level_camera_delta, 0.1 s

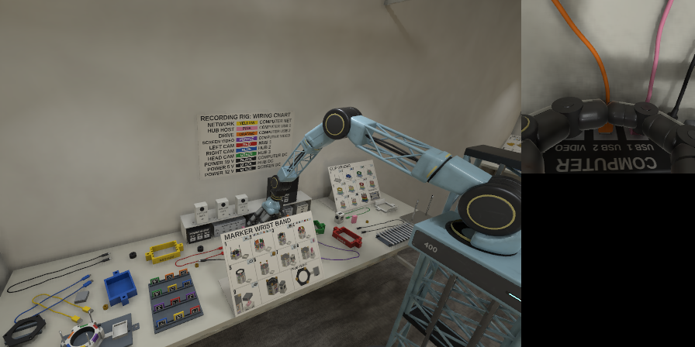R 77 808 1187, -19 98 7, -83 -12 -55, 0, tips 0 -11 157, 30 110 169, 0 7 159, -30 109 169. Base. Camera 1636, 2 39 92, 100 -5 0

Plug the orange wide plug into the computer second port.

R497499504t500507496i500498501m500488493r500496502 B500500500
